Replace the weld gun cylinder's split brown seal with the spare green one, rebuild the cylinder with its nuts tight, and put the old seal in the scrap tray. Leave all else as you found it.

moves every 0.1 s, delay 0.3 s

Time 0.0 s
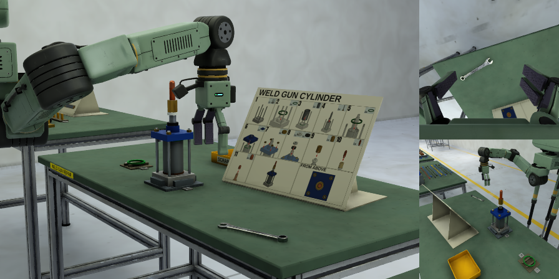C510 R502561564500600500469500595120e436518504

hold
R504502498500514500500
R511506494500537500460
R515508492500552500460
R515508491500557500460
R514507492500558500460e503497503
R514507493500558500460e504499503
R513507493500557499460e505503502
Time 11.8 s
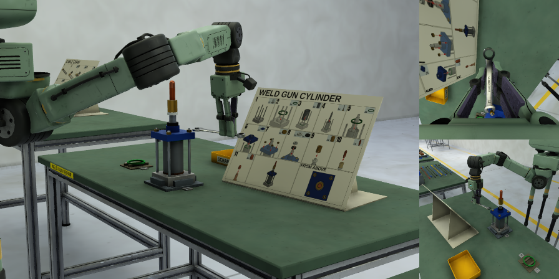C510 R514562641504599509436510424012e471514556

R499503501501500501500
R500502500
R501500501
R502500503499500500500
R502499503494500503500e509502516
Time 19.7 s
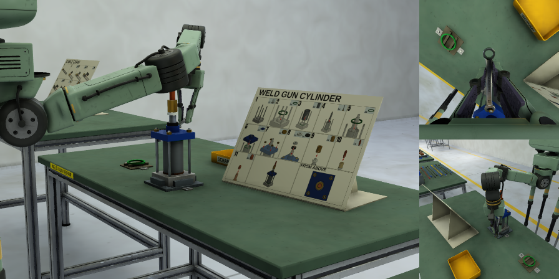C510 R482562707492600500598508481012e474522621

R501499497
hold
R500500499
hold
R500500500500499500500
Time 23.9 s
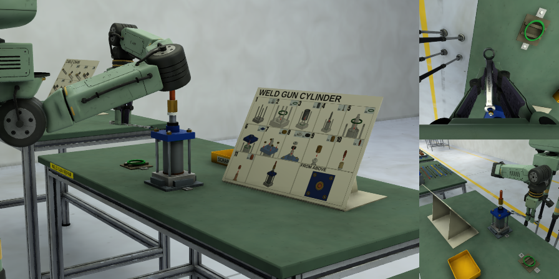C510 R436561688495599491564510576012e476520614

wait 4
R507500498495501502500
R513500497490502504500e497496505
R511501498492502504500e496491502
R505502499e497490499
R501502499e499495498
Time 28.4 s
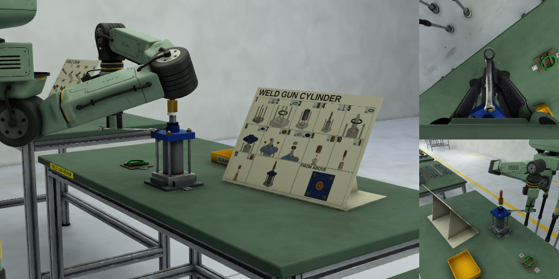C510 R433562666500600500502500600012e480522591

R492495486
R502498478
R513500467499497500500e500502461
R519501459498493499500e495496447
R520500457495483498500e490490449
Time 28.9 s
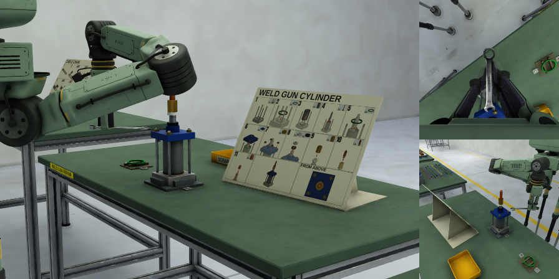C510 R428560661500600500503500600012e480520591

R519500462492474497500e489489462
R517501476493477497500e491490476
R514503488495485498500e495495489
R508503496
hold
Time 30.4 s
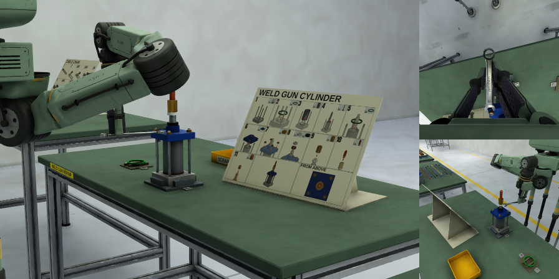C510 R440561640506599491467510594012e475517565

R502503504
hold
R500501499
R501500498
R502500497501500501500
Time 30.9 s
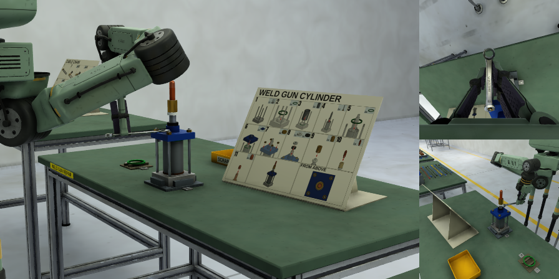C510 R443562643512598482469520593012e475512573

R502499497506500504500
R502498498510500507500
R501499499511501508500
R501500500510501507500e496512474
R502500501e493497481
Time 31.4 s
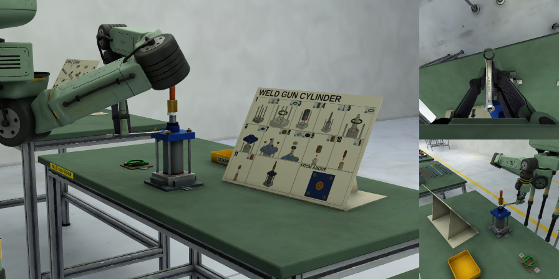C510 R444562642508599489468513594012e476515569

R503499502e495491492
Re498494499
R502500502
hold
hold
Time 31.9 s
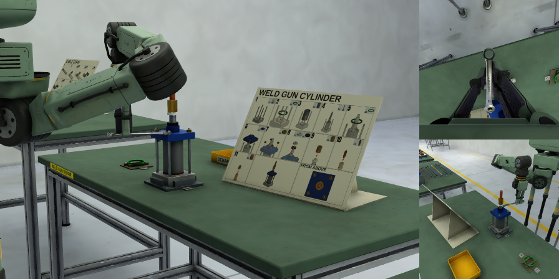C510 R445561642500600500468501595012e474519559

R501499498501498500500
R502499496501496500500
R503500493500492500500
R505500491499489500500e499506491
R506500489499488500500e495500486
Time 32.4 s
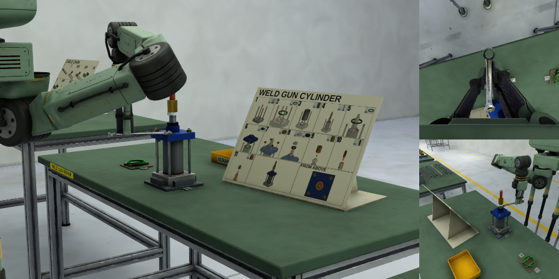C510 R445561642500600500466500594012e474519559

R506500489499488500500e492495485
R504500492499492500500e494495490
R502500496
hold
hold
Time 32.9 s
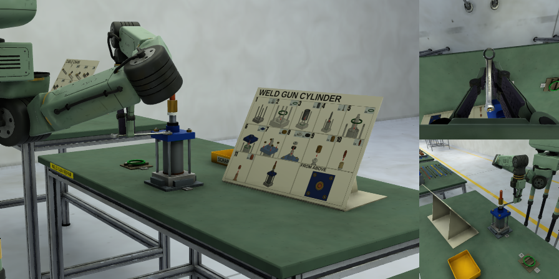C510 R448561638500600501451499587013e472521553

R507500491499489500500e498505491
R513500483499479500500e491503480
R518500480499475500500e486498474
R519500482499475499500e487498477
R520500484499476499500e487497480
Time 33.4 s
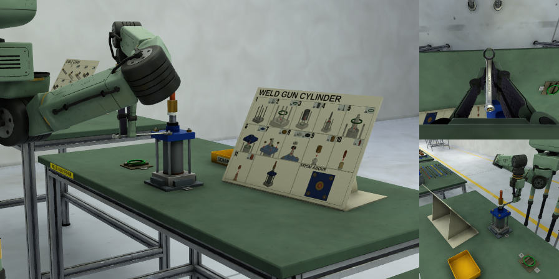C510 R449561635500600501442499582013e471521551

R519500487499478499500e491501485
R512500492499487499500e495501493
Re499500498
R499500500499502499500
R497500501500503500500
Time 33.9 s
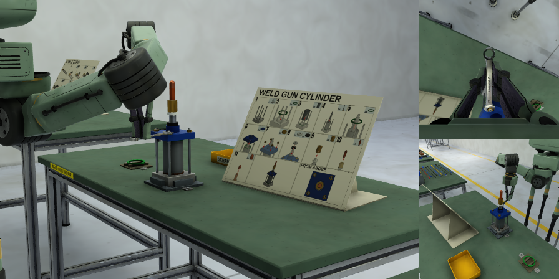C510 R459561627500600501414499551012e465521539

R497500498
R497499493500501500500
R497498486500504500500
R499499481500509500500
R506508483500524501500e482496480
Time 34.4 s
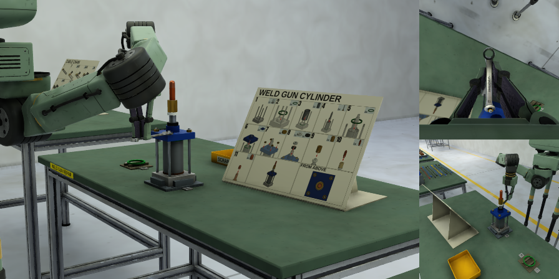C510 R458561626500600500415500552012e464521539

R514518488500539501500e481490483
R521526492500550500500e486494488
R524530493500556499500e489497490
R524532494500558499500
R524531494500558499500
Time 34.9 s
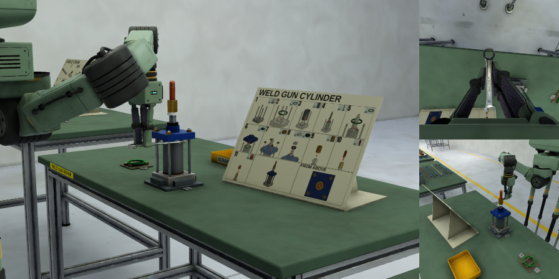C510 R461566618499600500443500582012e457520530

R524531493501558499500e496500497
R524533493501558499500e501511496
R521538494500551499500e505514498
R518542496500543499500
R510535498500526499500
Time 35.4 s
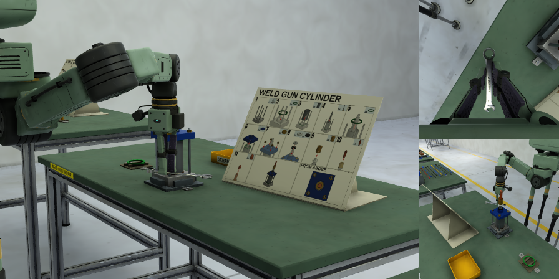C510 R474583615499600500544501590012e453518527

R504523499500510499500
R500511500
hold
hold
hold
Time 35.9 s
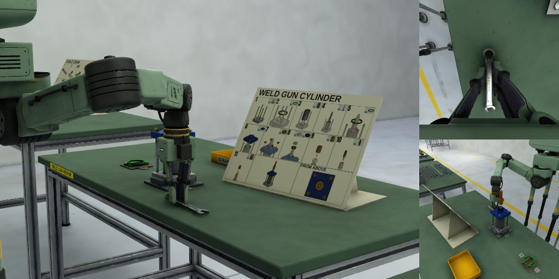C510 R480600613500600500583500556012e456524527

R500500500501500500514
hold
hold
hold
hold
hold
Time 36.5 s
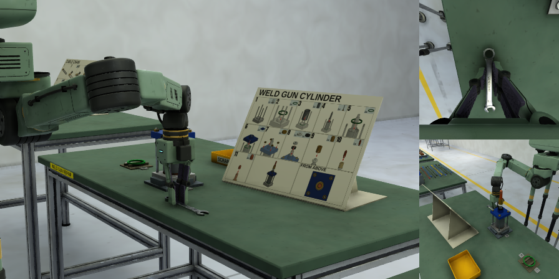C510 R480600613500600500583500556017e456524527

R500494501500502500500
R500482502500507500500
R500473506501519500500
R498472511502537500500e499485506
R498475514502549501492e503492507
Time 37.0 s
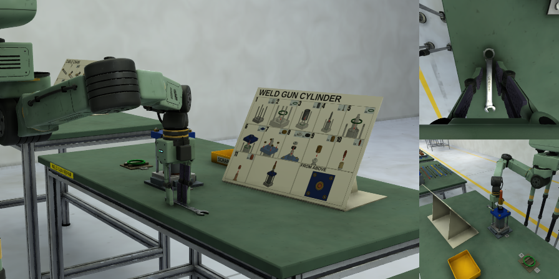C510 R480599613500600500583500556027e455524527

R498478516503554501500e505497507
R498481516503554502500e506499507
R498481517503555502500e508502507
R498479518503556503500e507497509
R499477519504555503500e508499511
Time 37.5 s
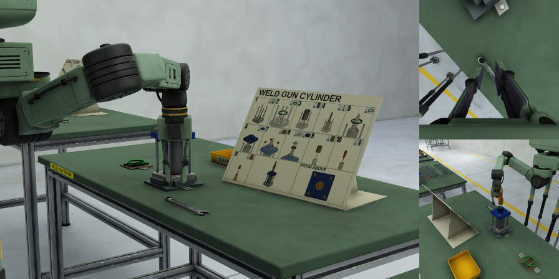C510 R479586619501600503600499492022e456518530

R499472521504554503500e509496513
R498467525504554504500e513498518
R496467528503554505500e515496523
R495471531504554506500e515496525
R493476532504553506500e515497525
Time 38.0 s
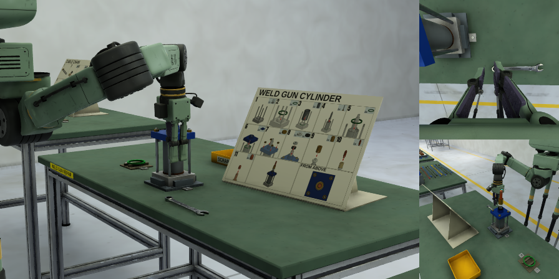C510 R478574629502600508547507412019e460517535

R492481532504553506500e513494527
R493489529503545505500e512497525
R495498522502532504500e510501519
R497503514502518503500
hold
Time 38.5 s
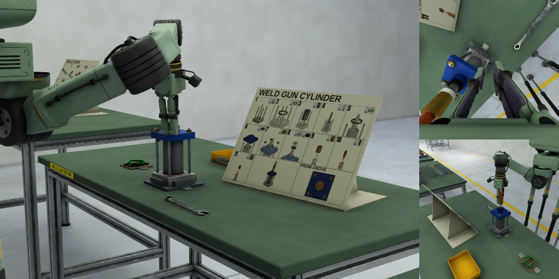C510 R475559645502599513453512413019e467515548

hold
hold
hold
hold
hold
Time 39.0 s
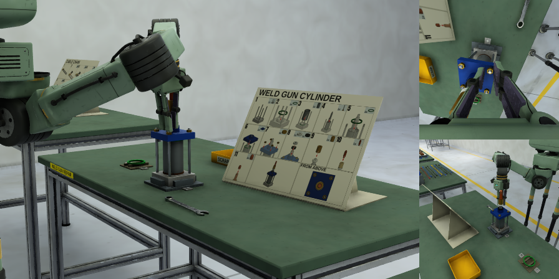C510 R474559651502599515428512432019e470514553

hold
hold
R500507500
R500512500500500500491
R500510500
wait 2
R500501500500496499500
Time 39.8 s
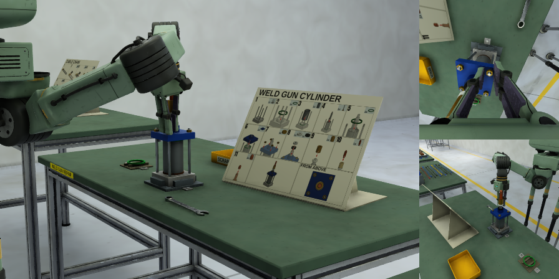C510 R474562651502599515428512432017e470516553

R501501501499477496500
R502501502499456493500
R501500503499445492500
R501500503499443492500e511524508
R500500503498443491500
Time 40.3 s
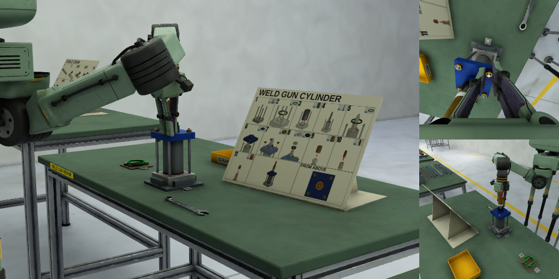C510 R474562651503599514437513423013e471517553

R499501503499444491500
R499501503499442491500e504509505
R499501502499448493510e501501502
R499501501499466495506
hold
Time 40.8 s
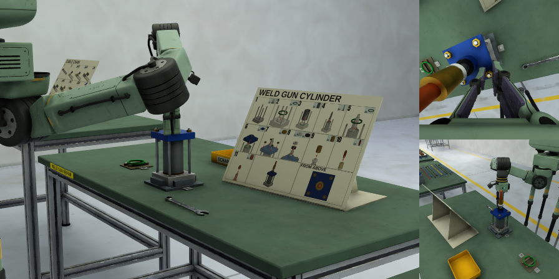C510 R474562653503599514535512407013e476527558

hold
hold
hold
R500501500500504501500
R501500499501523504500
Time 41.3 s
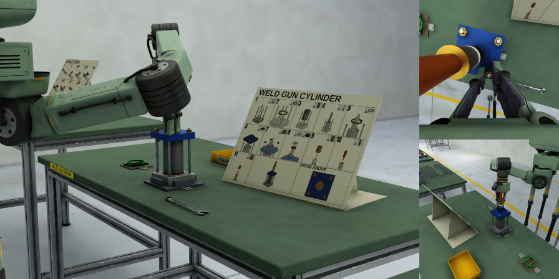C510 R474562653503599515576507436015e477528558

R501500498501544507500
R501501498501555508500
R500501498502557508500
R500501498502557508500
R499501498502556508500e490482493
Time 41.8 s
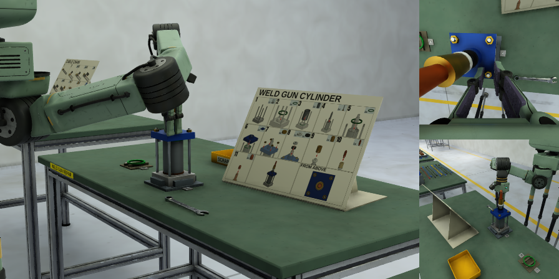C510 R475562653503599514552511415020e475525557

R498502499502556508500e496495496
R498502498502557509500e497497496
R498502498502557509500
R498501498501553508491
R498501500501534505500
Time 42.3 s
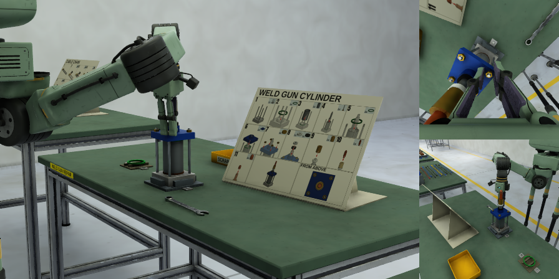C510 R474562652503599514452514413019e471516554

hold
R499500503501502500500
R500500503501496500500
R500499504500476497496e508514502
R501499505500455494500e513523505
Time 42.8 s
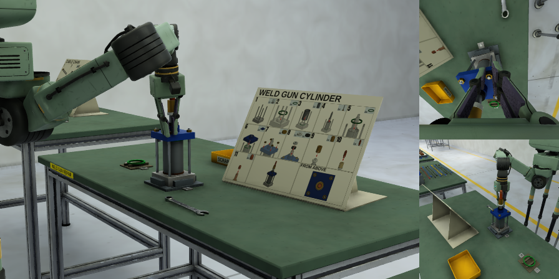C510 R474562650503599514406507467013e467509552

R501499505500445492500e514526506
R501499504499443491500e513524506
R500500504499442491500
R500500504499441492500
R499500504499442492500
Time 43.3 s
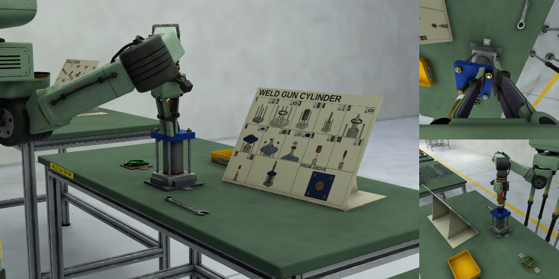C510 R474562651502599514435512425013e471516553

R498500503499441492500
R498500503499442492500
R498501502499445492510e502505503
R498501501499465495506
hold
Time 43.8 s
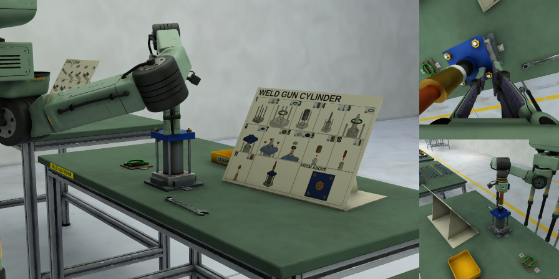C510 R474562653503599514532513406013e476526557

hold
R501500500501503500500
R502500500501522503500
R502501499501544506500
R501501498502554508500
